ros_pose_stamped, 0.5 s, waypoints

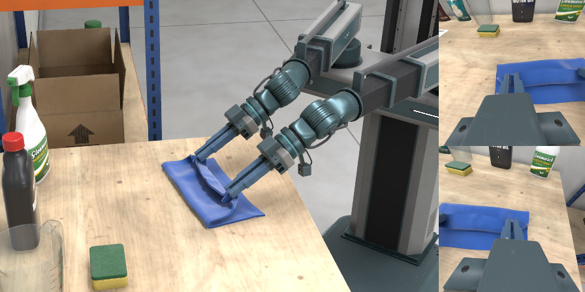R 713 -187 950, 72 -44 -53, -52 -86 0, 4. L 798 -48 950, 72 -44 -53, -52 -85 0, 8. Camera 1898 641 1786, -73 -48 -49, -56 83 2
right_pose: {position: {x: 0.7133, y: -0.1868, z: 0.9499}, orientation: {x: 0.843, y: -0.235, z: 0.465, w: 0.131}}
right_gripper: {position: 0.0044}
left_pose: {position: {x: 0.7975, y: -0.0482, z: 0.9503}, orientation: {x: 0.842, y: -0.236, z: 0.466, w: 0.131}}
left_gripper: {position: 0.0076}

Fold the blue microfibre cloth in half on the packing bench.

right_pose: {position: {x: 0.7090, y: -0.1837, z: 0.9497}, orientation: {x: 0.843, y: -0.234, z: 0.466, w: 0.131}}
right_gripper: {position: 0.0000}
left_pose: {position: {x: 0.7902, y: -0.0438, z: 0.9502}, orientation: {x: 0.842, y: -0.236, z: 0.467, w: 0.131}}
left_gripper: {position: 0.0066}
